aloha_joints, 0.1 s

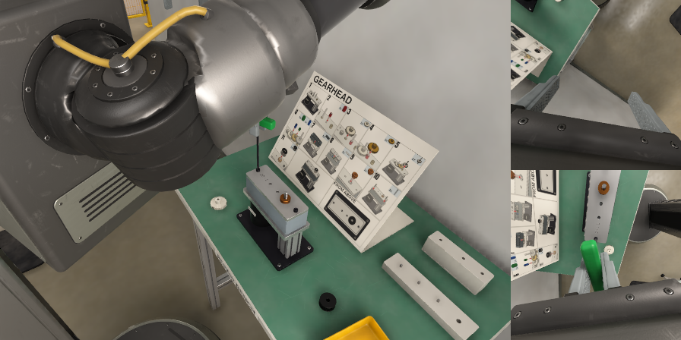R joints 108 19 -112 124 -68 5 106, 421 -139 1112, 0 -1 -100, -100 5 0, 17. L joints 118 18 -110 81 -84 27 150, 582 189 1256, 0 0 -100, 0 100 0, 110. Torso joints 896. Base. Camera -92 -473 1554, 61 41 -68, 55 -83 0
[2.052, 0.317, -1.920, 1.418, -1.459, 0.478, 2.618, 1.00, 1.884, 0.329, -1.955, 2.164, -1.187, 0.096, 1.842, 0.16, 0.896, 0.000, 0.000, 0.000]

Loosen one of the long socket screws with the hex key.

[2.053, 0.315, -1.921, 1.414, -1.460, 0.481, 2.615, 1.00, 1.878, 0.334, -1.941, 2.161, -1.201, 0.103, 2.238, 0.00, 0.895, 0.000, 0.000, 0.000]
